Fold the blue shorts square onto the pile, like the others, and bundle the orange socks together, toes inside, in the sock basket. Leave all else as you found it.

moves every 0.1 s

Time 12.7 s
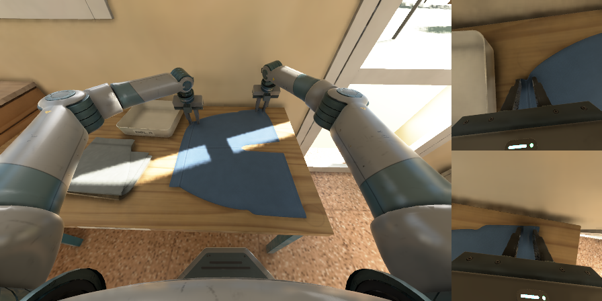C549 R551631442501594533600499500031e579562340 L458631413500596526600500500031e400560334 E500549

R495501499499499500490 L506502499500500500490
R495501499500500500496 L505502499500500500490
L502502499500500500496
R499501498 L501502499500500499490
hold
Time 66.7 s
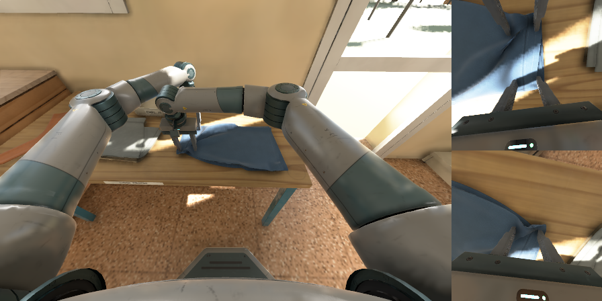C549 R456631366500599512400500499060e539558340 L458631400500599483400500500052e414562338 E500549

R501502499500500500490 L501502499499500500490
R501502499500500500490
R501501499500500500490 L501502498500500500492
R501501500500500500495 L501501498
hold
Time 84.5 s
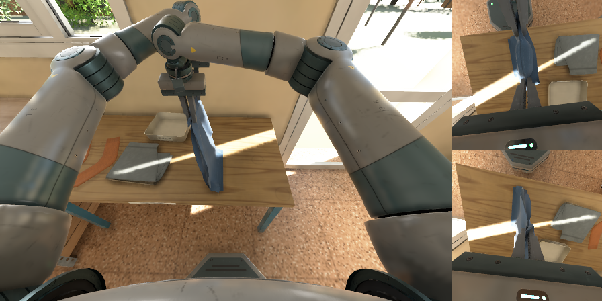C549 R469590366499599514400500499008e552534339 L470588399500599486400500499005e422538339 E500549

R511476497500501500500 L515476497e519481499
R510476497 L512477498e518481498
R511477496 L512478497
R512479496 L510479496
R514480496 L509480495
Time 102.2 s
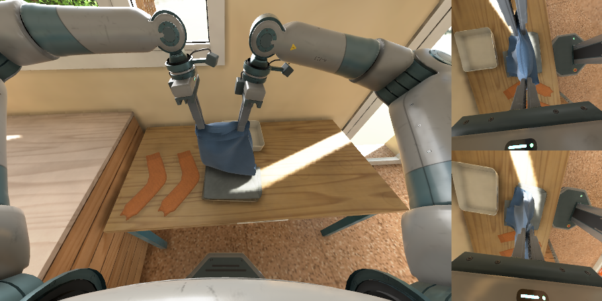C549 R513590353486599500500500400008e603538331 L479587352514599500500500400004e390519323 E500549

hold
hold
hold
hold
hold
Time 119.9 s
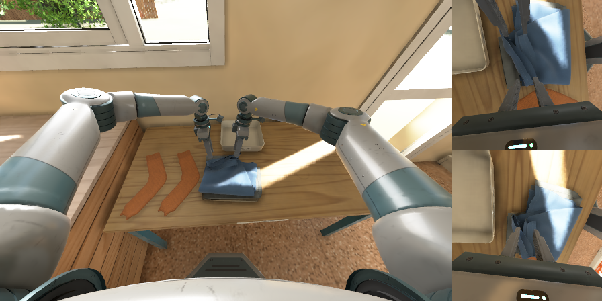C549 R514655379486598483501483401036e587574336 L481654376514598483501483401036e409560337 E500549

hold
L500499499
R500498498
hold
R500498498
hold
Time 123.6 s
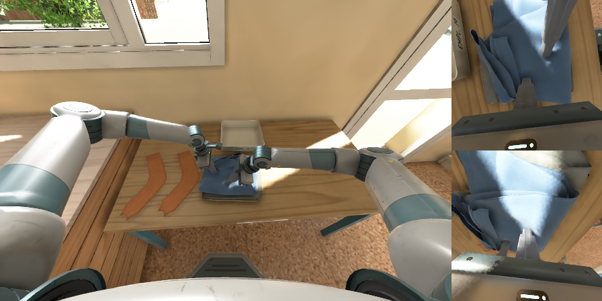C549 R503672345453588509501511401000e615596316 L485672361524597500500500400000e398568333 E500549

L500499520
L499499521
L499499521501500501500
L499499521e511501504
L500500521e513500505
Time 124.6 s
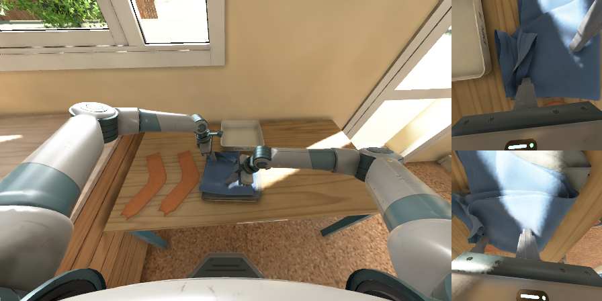C549 R503672345452587509501511401000e614596316 L485672380522598499500499400000e407570335 E500549

L499500519501499501500
L499501516
L499501513
L499501511
L499500507
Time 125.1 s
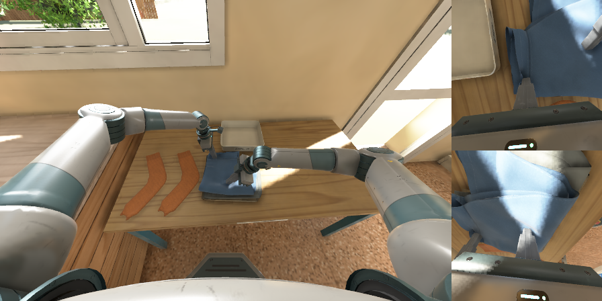C549 R503672345452587509501511401000e615596316 L484673387521598500501500400000e411572336 E500549

hold
hold
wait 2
L500494500
L499487500
R501504497 L498480499e498487502
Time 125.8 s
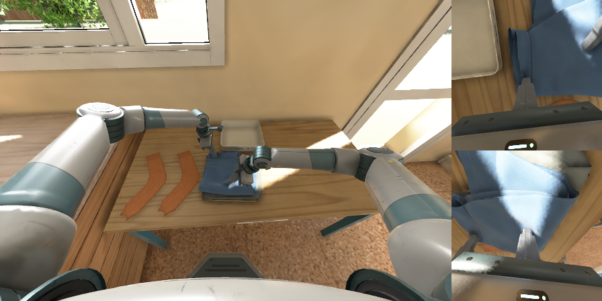C549 R503672345452587509501511401000e615596316 L484670387521598500501500400000e410571336 E500549

R502504497500499499500 L497476497
R504504496500498499500 L496475497
R505504494 L494476496500500501500
R507504493499497499500 L491477495500500502500
R508504493499497499500 L489478493500501503500
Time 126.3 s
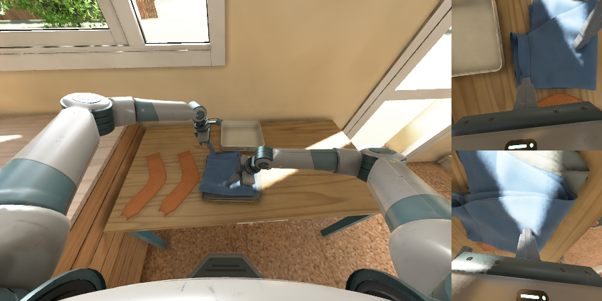C549 R504672344452587508504511401000e616595315 L482660386520598501501500400000e407563336 E500549

R508503493499497499500 L485480490500501503500
R507503493499497499500 L482481487500500503500
R507503493499497499500 L479484484499500503500e484485495
R507503494499497499500 L478486484499500503500e482485493
R507503494 L480490485
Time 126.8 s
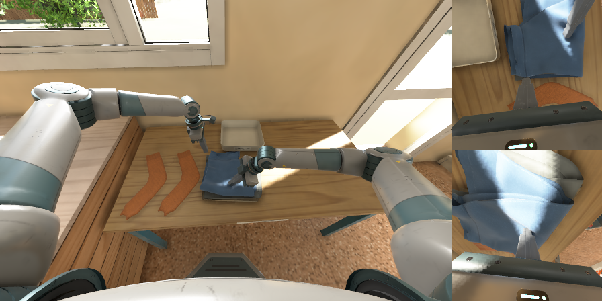C549 R506672342451587506508511401000e618594314 L473652380515599500501500400000e399556334 E500549

R506503495500498498500 L483491487500500502500
L490496491
hold
R503503497499500499500 L499499498
L500499499
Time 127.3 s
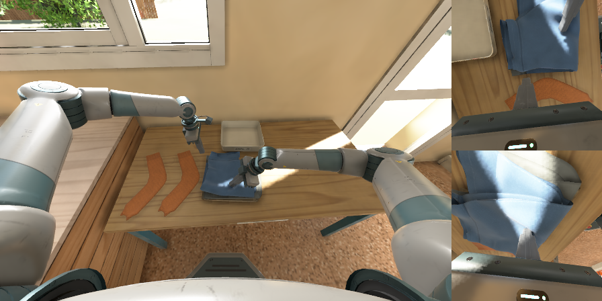C549 R507672342452587506509511401000e619594314 L470651377514599500501500400000e395554332 E500549

hold
hold
hold
hold
L501500500
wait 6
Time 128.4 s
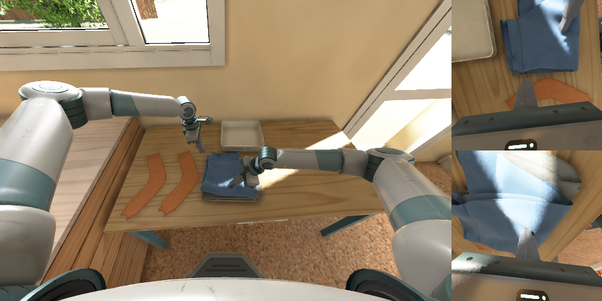C549 R507672342452587506509511401000e619594314 L470651378514599500501500400000e395554332 E500549

R503495497499500497500
R504488497498500496500
R503478498498500495500
R503471501498500494500
R504469502498499492500e491473518
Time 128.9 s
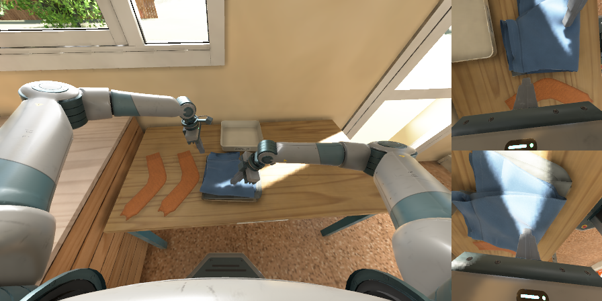C549 R508664342457590504509508401000e618589317 L470651377514599500501500400000e395554332 E500549

R506469504498498491500
R508470507499497490500
R511471512499497489500
R514472517499497488500
R516474521499497488500
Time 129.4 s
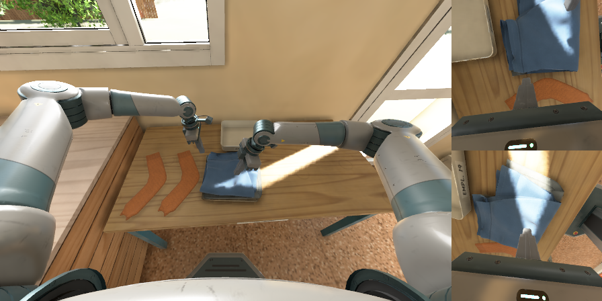C549 R513651347472596501514505401000e614576324 L470651377514599500501500400000e395554332 E500549

R519475525500497489500 L500499499
R521477527500496489500
R522480530500497489500
R521483530499497490500
R519487527500498491500
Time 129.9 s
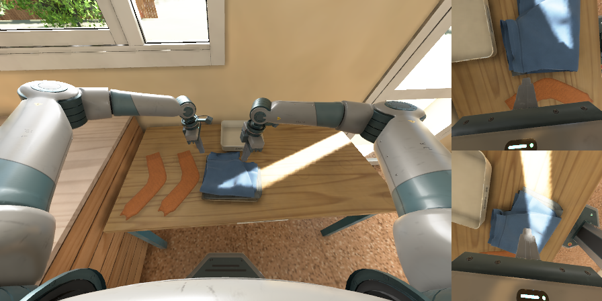C549 R522642360488599499520501402000e609565329 L470651377514599500501500400000e395554332 E500549

R517490522500498493500
R511493513
hold
hold
hold
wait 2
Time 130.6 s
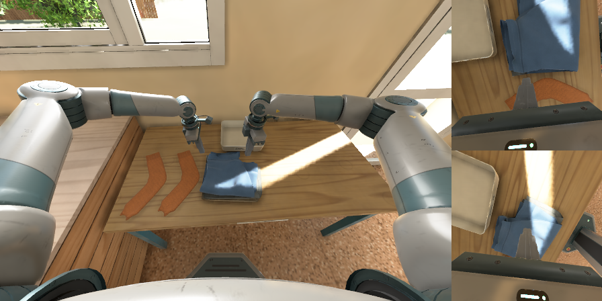C549 R526640365493600499521500402000e607562330 L470651377514599500501500400000e395553332 E500549

R500500500
R499501500
hold
hold
hold
R503500500500500500540 L503499495500497500540
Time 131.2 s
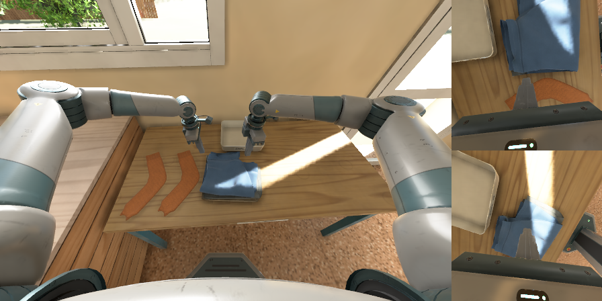C549 R526641365493600499521500402000e607562330 L470651377514599500501500400000e395554332 E500549

R507501500500501499540 L507500490499493500540
R510502500500502499537 L510500486499490500540
R511503500500503499500 L512500484499488500516
R512503500500503500500 L514500483499486501500e507497504
R514503501500503500500 L515501481499485501500e509497504
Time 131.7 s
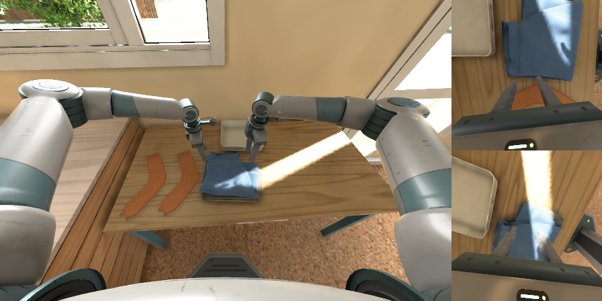C549 R529642365494600498518500402056e609563329 L474651372513599501516499401055e396553332 E500549

R516504501500503500500 L517501478499483501500e511498505
R517505502500504499500 L518501476499481501500e512499505
R518505502501504499500 L520501474498480501500e512498505
R519505502501504499500 L520502473498479501500
R520505501500504499500 L521502472498478501500
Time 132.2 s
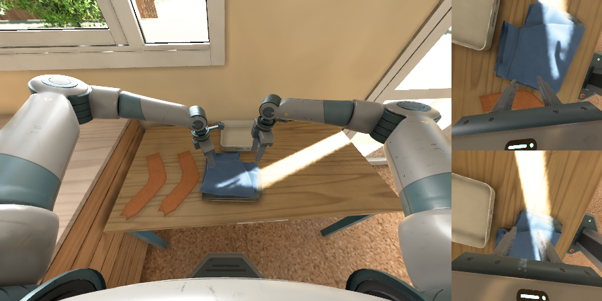C549 R536644367494600499513500401056e614564326 L481652363511599503541498409055e401551334 E500549

R519505501500505499500e510499494 L521501472498478501500
R520505502500505499500 L521501472498478501500
R519505502500505499500 L521501472499478500500
R519505502500504499500 L522502472499478500500
R519505502500504499500 L521502472498478501500
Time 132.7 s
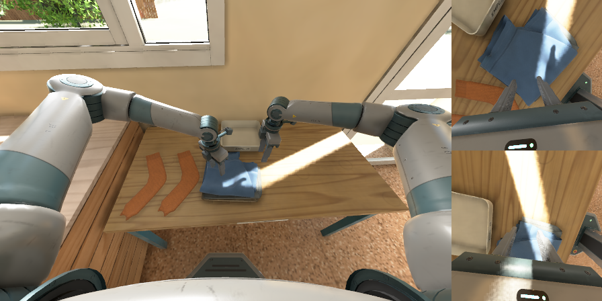C549 R546648368496600499505499400056e619564323 L492653350509600504572497431055e408552337 E500549

R519505502500504499500 L521502471498478501500e525504507
R520505502500505499500 L521502471498478501500
R520506501500505499500 L520502472498478501500
R519505501501504499500 L521502472498478501500
R519506501501504499500 L521501472499478501500
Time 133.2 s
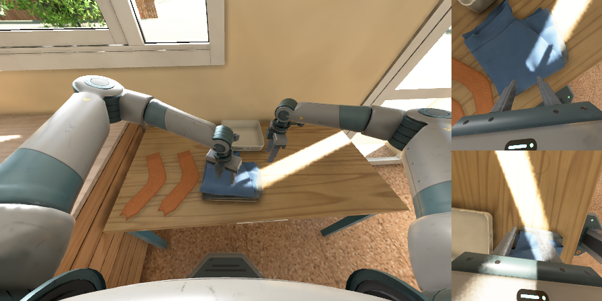C549 R555650369497600500498499400056e624565319 L501654337505600504591497460055e419555340 E500549

R519505502500504499500 L521501471499478501500
R519505502500505499500 L521501471498478500500
R519505502500505499500 L521502472498478500500
R519505502500505499500 L520502472498478500500
R518505502500504499500 L520502471499478501500
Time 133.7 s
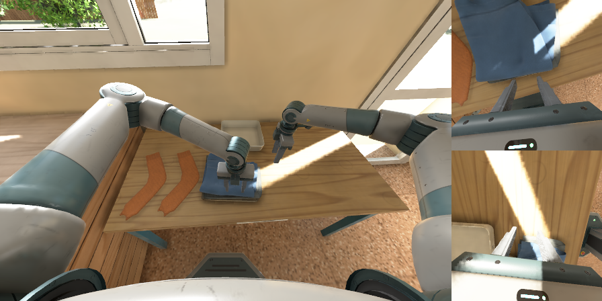C549 R564653370498600500491500400056e628566316 L511655325503600503600497493055e431560341 E500549

R518504501500504499500 L519501472499479501500
R517504501500504499500 L519501474499480501500e526510500
R516504501500504499500 L517502476498481500500e523509499
R514504501501503499500 L516501478499483500500e521508499
R512504501501503499500 L514501480499485500500
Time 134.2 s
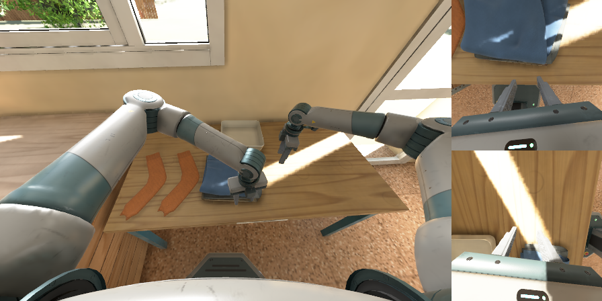C549 R572656371499600500485500401056e630567313 L519657314501600501597499524055e443565341 E500549

R511503501500503499500 L512501482499487501500
R510502501 L511501484499488501500
R508501500500502500500 L509500487499490500500
R505500500 L505499491
L502499495500497500500
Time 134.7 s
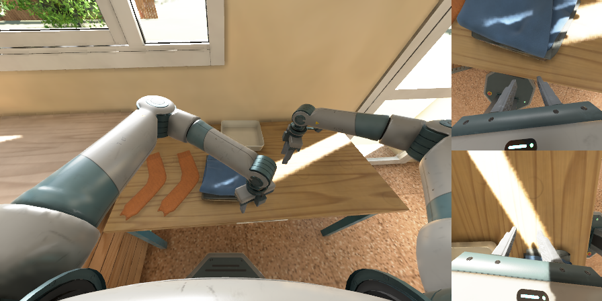C549 R576657372499600500482500402056e632567312 L524657307500600500591500541055e449568340 E500549

L499500498500499500500
L499500499
hold
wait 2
R498498499
L498499499
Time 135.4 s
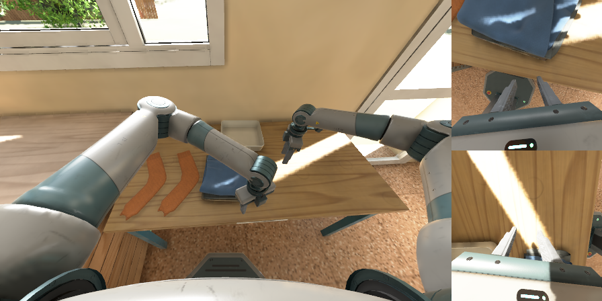C549 R576657372500600500482500402056e632567312 L524657307500600500591500542055e449568340 E500549

hold
hold
hold
hold
B502504507
B505510520
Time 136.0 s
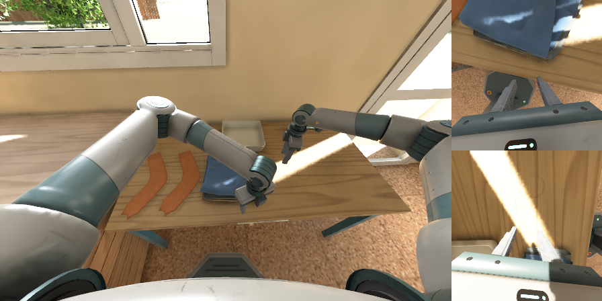C549 R575657372499600500482500402056e632567311 L523657308499600500591501542055e449568341 E500549

R497498500500500499500 B509517534
B512524546
B514530557
B515534565
B516537571
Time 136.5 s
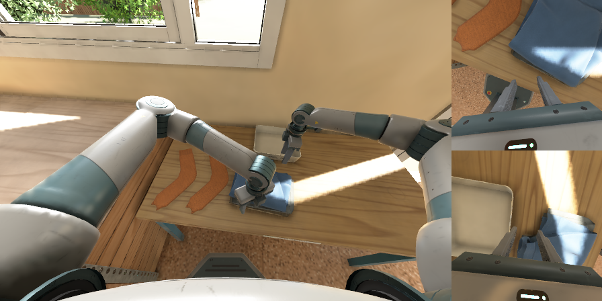C549 R575657372500600500482500402056e636567307 L524657307500600500591500542055e454568340 E500549

B517538574
B517538574
B516536571
R500499498 B515534565
B514529557
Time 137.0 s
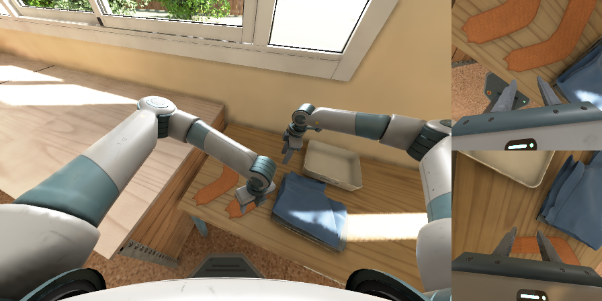C549 R576657372500600500482500402056e636567307 L524657307500600500591500542055e454568340 E500549

B511523546
B508517533
B505510519
hold
hold
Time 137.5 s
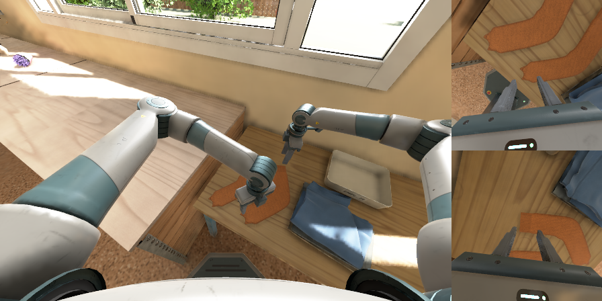C549 R577657372500600500482500402056e633567311 L525657307500600500591500542055e450568340 E500549

hold
hold
hold
hold
hold
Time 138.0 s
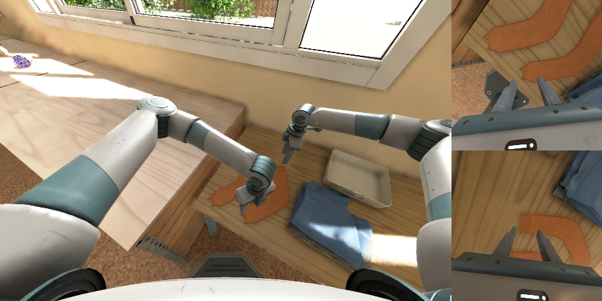C549 R576657372500600500482500402056e632567312 L524657307500600500591500542055e449568340 E500549

hold
R499503500 L499504499
R499509501 L498509499
R498515502499500500500 L497515498501500499500
R498518502 L497519499501500498500
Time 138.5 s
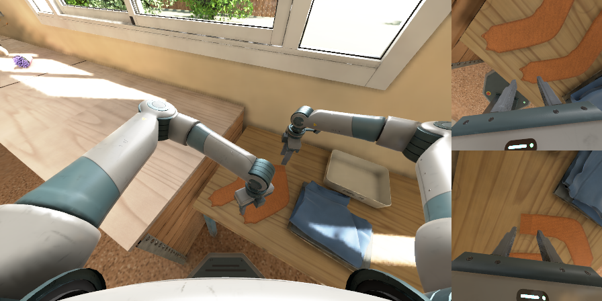C549 R576661373500600499482499402056e631569312 L524661307500600500591500542055e449571340 E500549

R498521502498500500500 L497521498
R499523501 L497523498501500498500
R499523501499500500500 L498524498
R499524500499499500500 L499524499
R499523500 L499524499501500499500e499516496
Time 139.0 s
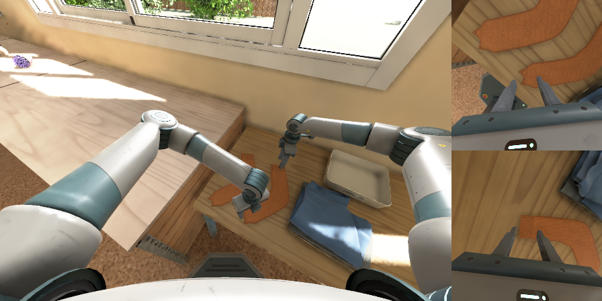C549 R576672374500600497482497402056e628574314 L523672307502600501591497542055e447579338 E500549

R499523499 L499523499e500514496
R499523499 L499523499e500514496
R499521499 L499522500e500514496
R500519499 L499519499
R500514499 L499514499
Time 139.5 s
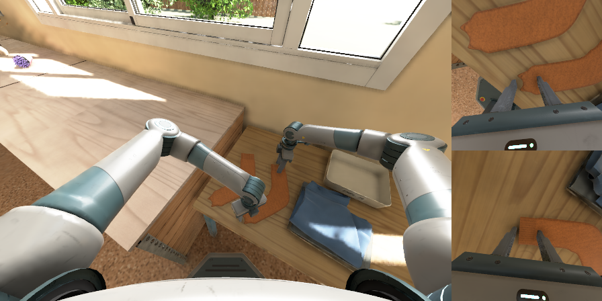C549 R576682374500600496482496402056e625580315 L523682307503600502591497541055e448585336 E500549

R500508499 L500508499
hold
R499501499
hold
hold
R498501496500500500487 L502502500500500499487
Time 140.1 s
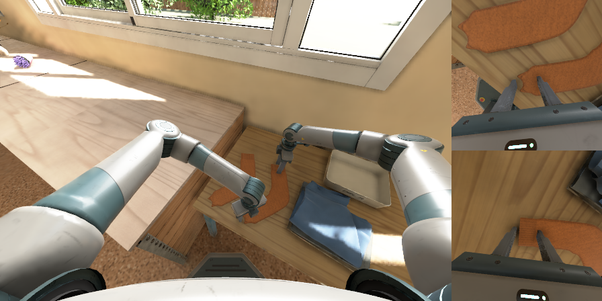C549 R576683374500600497482497402056e625581315 L523683307503600502591497541055e448586337 E500549

R498501494 L505502501
R498501493499500500500 L505502502
L503502501
hold
hold
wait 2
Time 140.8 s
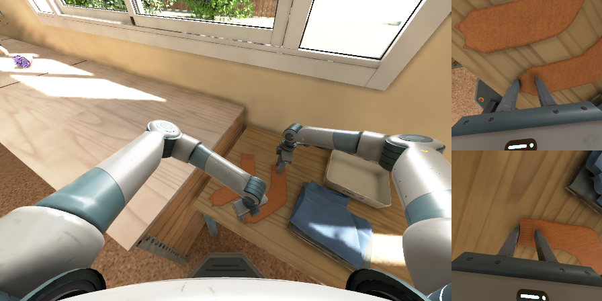C549 R576683373500600496482496402043e625581315 L525683308504600502591496541043e449587336 E500549

R499501495499500500490 L503502501501499499490
R498501492499500500490 L505502502501499499490
R498501493499500500490 L504502502500500499495
L502502501500500499500
hold
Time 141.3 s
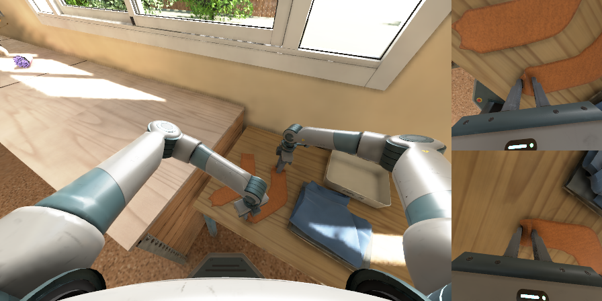C549 R575683371499600495482495402028e625581315 L526683308505600502591495542028e449587336 E500549

R500501498 L499502500
hold
hold
R500501498500500500503 L499502500500500500503
L499502500500500500503
hold
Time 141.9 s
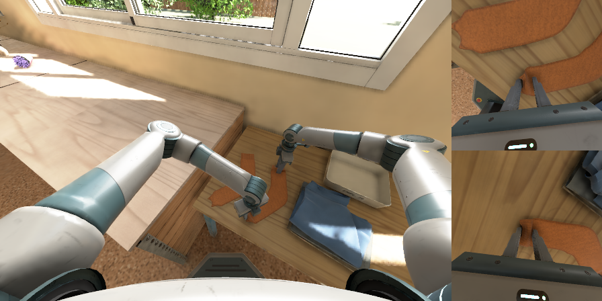C549 R575683371499600495482495402030e625581314 L526683308505600502591495542030e449587336 E500549

L499502500500500500497
hold
R499501498500500500490 L499502500500500500489
R499501496500500500490 L501502501
R499501493499500500490 L502502501501500500500
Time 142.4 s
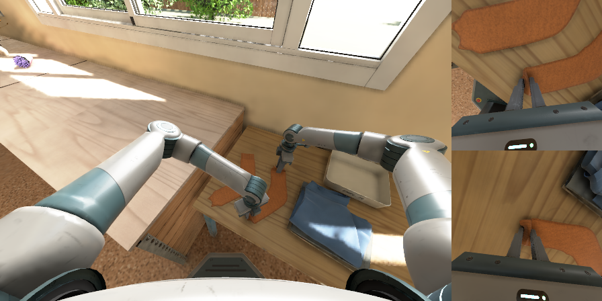C549 R575683371499600495482495402017e625581314 L527683309505600502591494542016e449587336 E500549

R499501493 L503502502
hold
hold
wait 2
R500501498500500500503
R500501498500500500503
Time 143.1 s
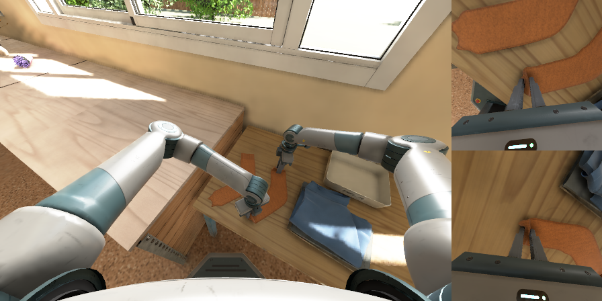C549 R575683369499600494482494402018e626581314 L528683309505600503591494541016e450587336 E500549

hold
R500501498500500500497
hold
R500501499500500500492 L500502500500500500492
R499501497500500500493 L501502501500500500492
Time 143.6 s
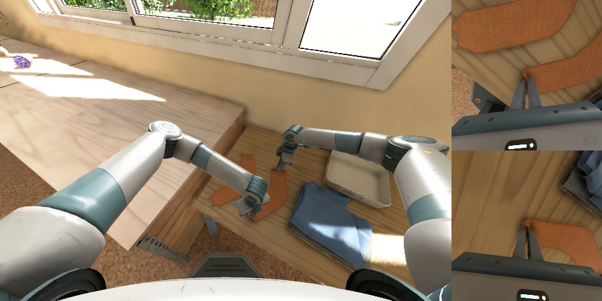C549 R575683369499600494482494402007e626581314 L528683309506600503591494541007e450587336 E500549

R499501495500500500495 L503502501500500500495
R499501494 L503502501
hold
hold
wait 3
R499495498 L499495500
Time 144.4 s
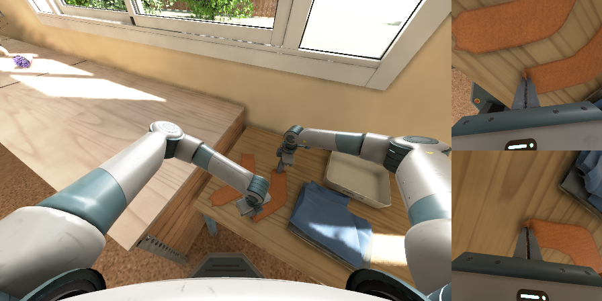C549 R575683368499600494482494402004e627581313 L529683310506600503591494541003e451587336 E500549

R499488499501500499500 L499489500500500501500e502490503
R498481500 L498483500
R497478500 L498479500499500502500
R496478499501500500500 L497478500
R496478500 L497478501
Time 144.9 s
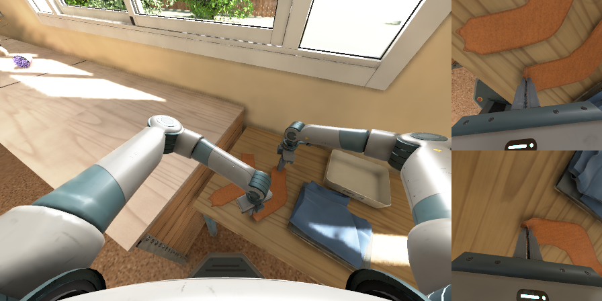C549 R574676368499600496482496402004e628577313 L528676310504600502591495541003e451582337 E500549

R495478501 L495479501
R494477502 L494477501500499501500
R491475504 L492475503e494481505
R489474505501499499500e494486509 L490475504e490480505
R487476506 L487476505e486481505
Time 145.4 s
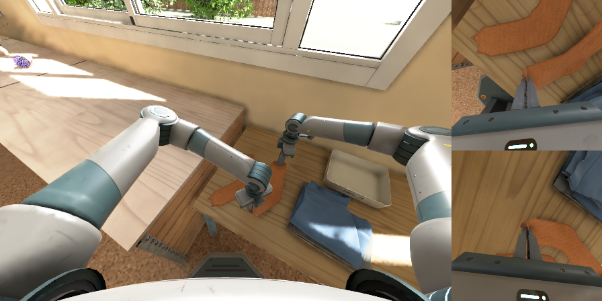C549 R571666369499600496482496402004e628572314 L526666311503600502591496542003e448574339 E500549

R485478507500499500500 L485479506499499500500e483484504
R484483507 L484483506
R483486508500499500500 L484488507
R482491508 L484491507
R481492509 L482493508500499500500
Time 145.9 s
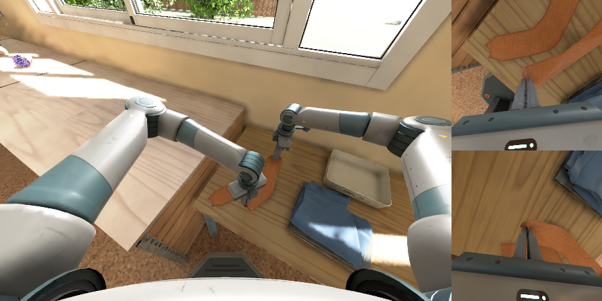C549 R564658373499600496483496401004e624569318 L519658314503600501590496543003e440568341 E500549

R479494510500499500500 L481494508
R479495511 L480496509
R478497511501499500500 L480498509
R478499510501499500500 L479500509500499501500
R478505510 L479505509
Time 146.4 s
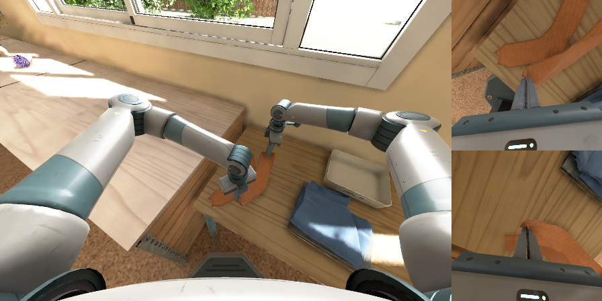C549 R556657378499600496485496401004e616569324 L512657318503600501590496544003e430566340 E500549

R477511511501499500500 L479510509500499500500
R477517511501499500500 L479517510500499500500e479508496
R477520511 L479521510e478508496
R479521510500499500500 L479522509501499500500
R480521510 L481522508
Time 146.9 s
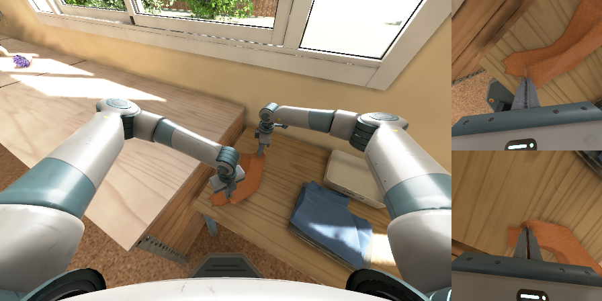C549 R545665383499600496486496401004e605574329 L502665323503600501589497545003e421569339 E500549

R481520509501499500500 L482521507500499500500
R482520508 L483520507500499500500
R483519508501499500500 L484519507
R484519508 L485520507
R484520507 L485520507
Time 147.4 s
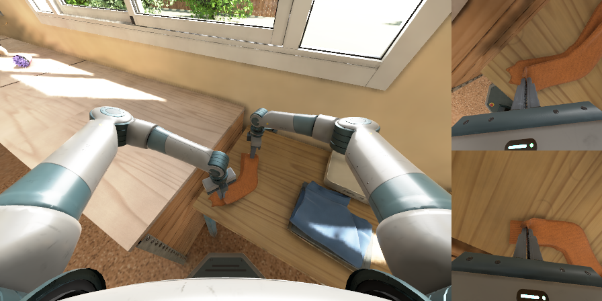C549 R537674388499600496487496401004e595580332 L494674327503600501589497546003e415575336 E500549

R486519506501499500500 L487519505500499500500e490510495
R491513504 L491513503e495506497
Le498502499
hold
hold
